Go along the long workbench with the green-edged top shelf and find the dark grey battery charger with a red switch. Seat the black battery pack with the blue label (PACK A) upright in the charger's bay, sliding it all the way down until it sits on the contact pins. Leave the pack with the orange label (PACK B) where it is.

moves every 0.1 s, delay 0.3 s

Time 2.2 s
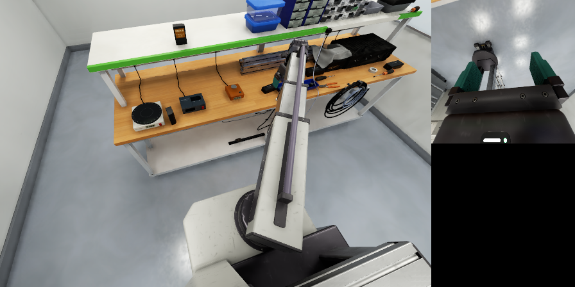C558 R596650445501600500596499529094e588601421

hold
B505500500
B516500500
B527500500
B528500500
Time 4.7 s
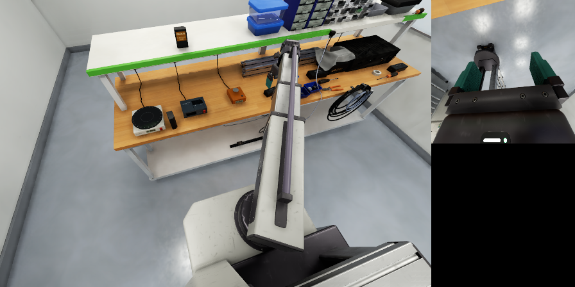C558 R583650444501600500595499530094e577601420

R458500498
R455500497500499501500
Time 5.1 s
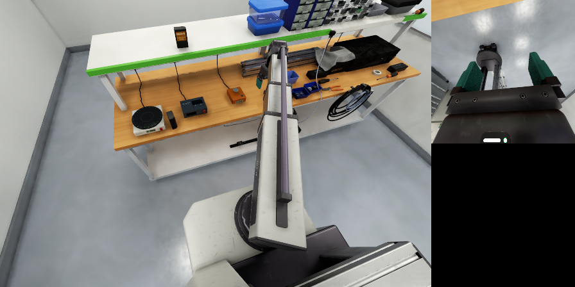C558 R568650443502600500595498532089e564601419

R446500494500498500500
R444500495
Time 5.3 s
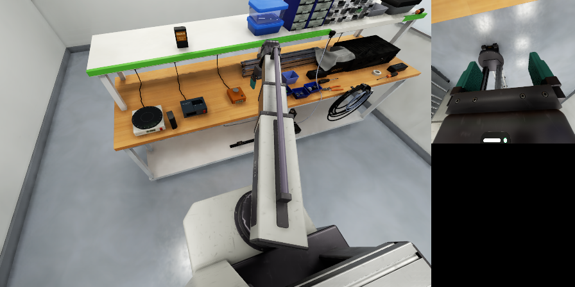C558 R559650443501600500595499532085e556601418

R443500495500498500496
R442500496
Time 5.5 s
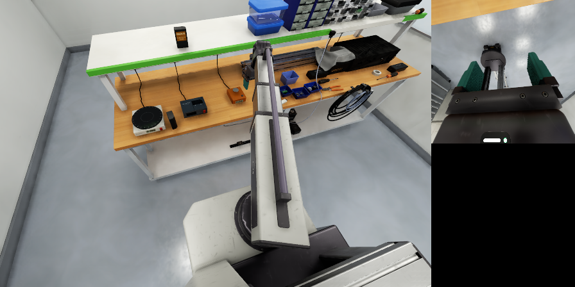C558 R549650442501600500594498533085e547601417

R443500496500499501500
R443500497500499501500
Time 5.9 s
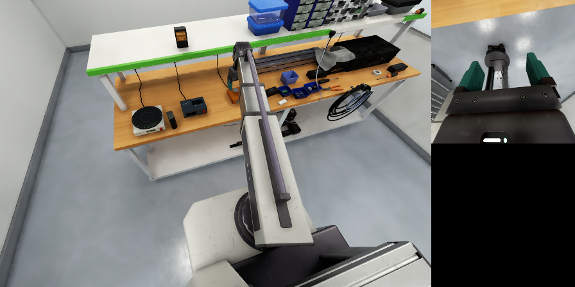C558 R527650440502600501594498535081e528601415

R441500497500498500500
R442500496
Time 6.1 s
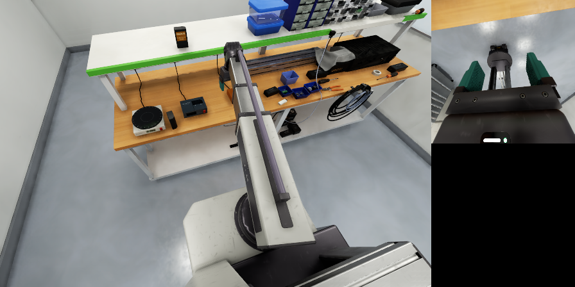C558 R516650440501600501593498535077e519601415

R442500495500498501497
R443500495
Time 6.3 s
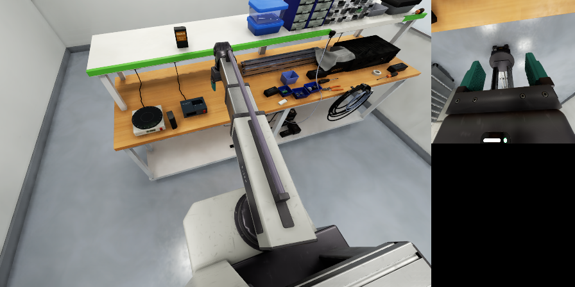C558 R502650439502600501593498537077e509601414

R444500494
R446500495500499500500
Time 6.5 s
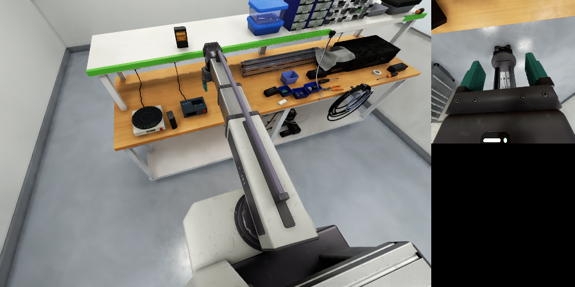C558 R491650438501600501593498538074e500601414

R447500497500498500496
R449500497
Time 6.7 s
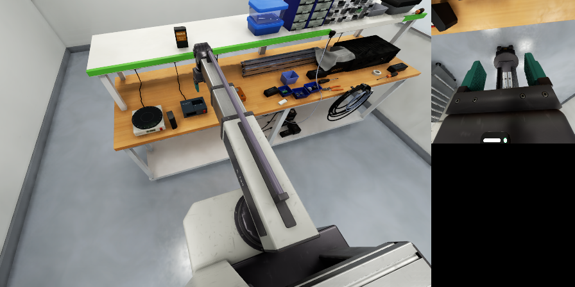C558 R483650437501600501592499538074e490601413

R460500497
R479500498
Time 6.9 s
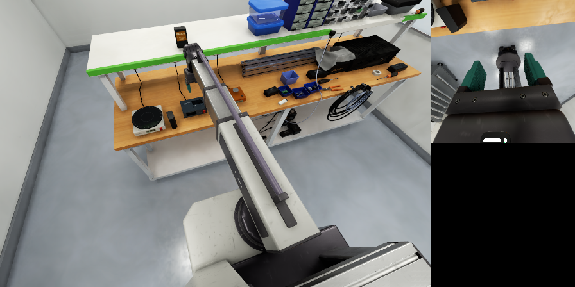C558 R470650437502600501592498539070e481601413

hold
R500500500
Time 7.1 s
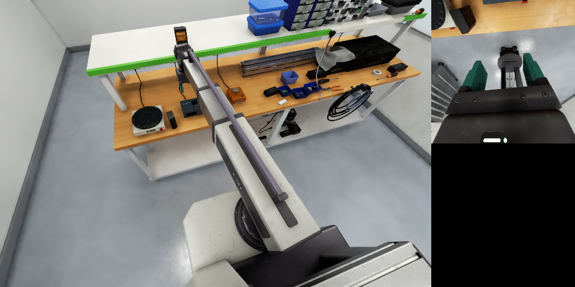C558 R463650436502600501592498540070e473601413

hold
hold
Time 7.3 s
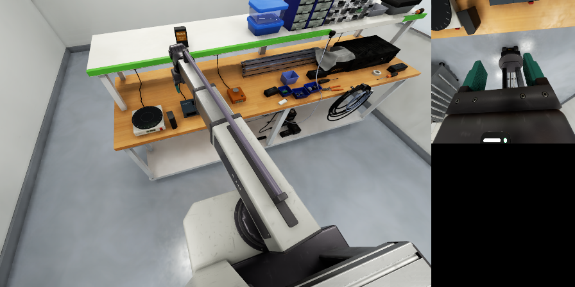C558 R462650436502600501592498540070e472601413

R498500500500499500503
R495500500
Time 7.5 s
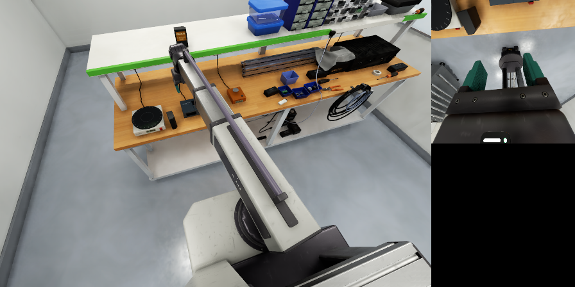C558 R462650436501600501592498540070e472601413

R489500499
R485500499
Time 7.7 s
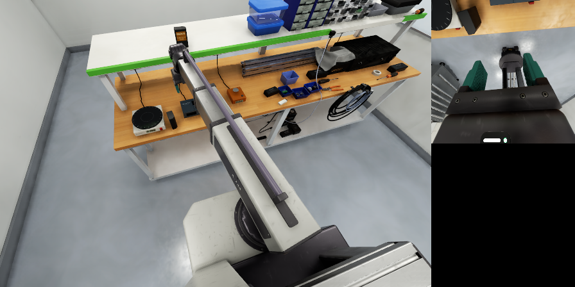C558 R462650436501600501592499540070e472601413

R480500499500500500503
R477500499500499500494
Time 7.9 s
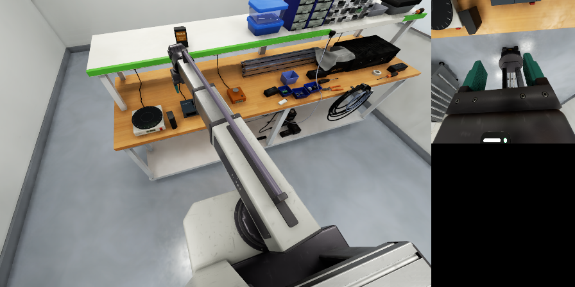C558 R460650436501600501591498540070e470601413

R473500498
R471500498500499500493
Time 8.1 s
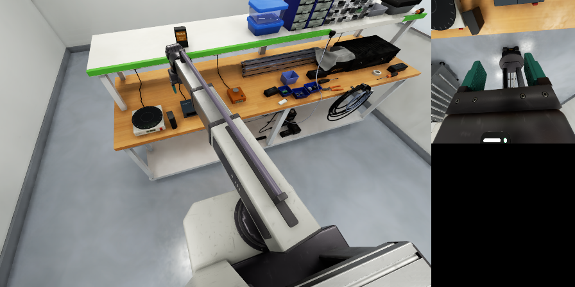C558 R455650435501600501591498540073e467601413

R469500498
R469500497500499501500
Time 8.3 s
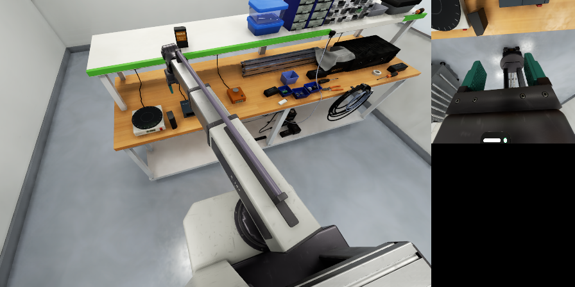C558 R451650435502600501591498541073e463601413

R472500497
R474500497500499500500
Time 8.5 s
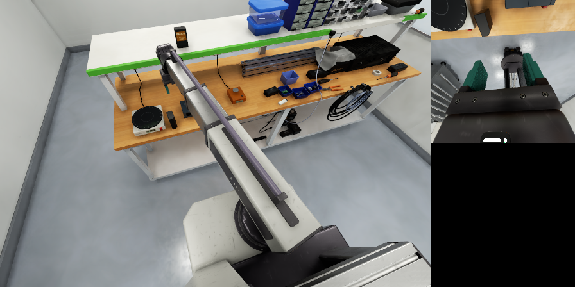C558 R445650435502600501591498542066e457601413

R477500498500499500500
R480500498
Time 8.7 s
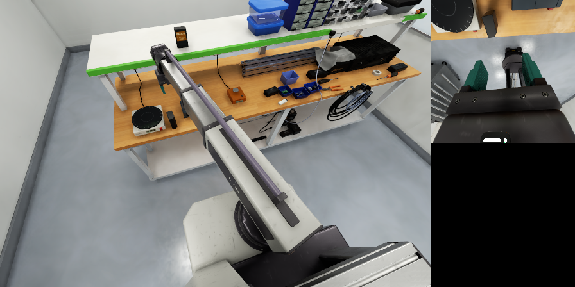C558 R440650434501600501591499542066e453601413

R486500499500499500503
R491500499
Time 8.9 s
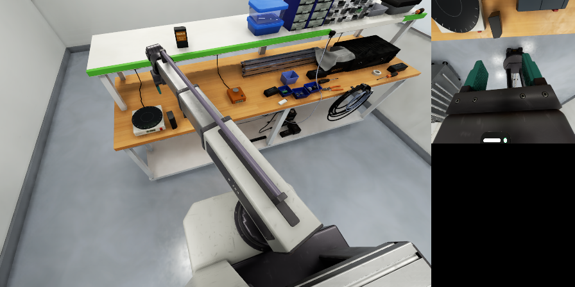C558 R435650434501600501590498543066e448601412

hold
R498500500
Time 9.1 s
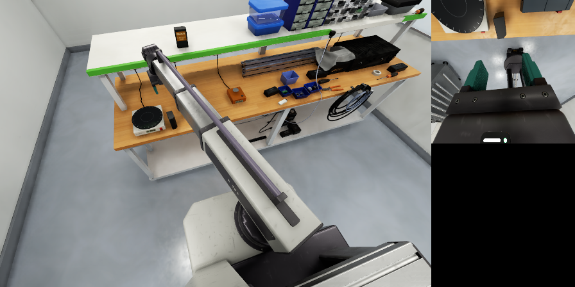C558 R432650434501600501590498543066e446601412

R500500500500500501496
hold
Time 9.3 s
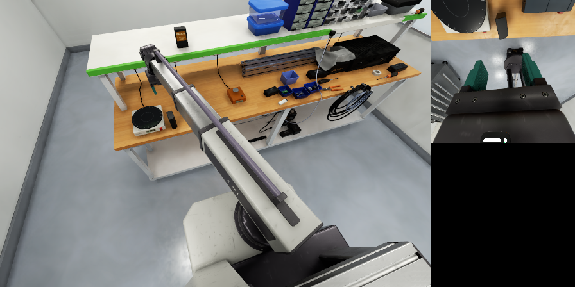C558 R431650433502600501590498543069e445601412

R500500500
R500500500500500500506
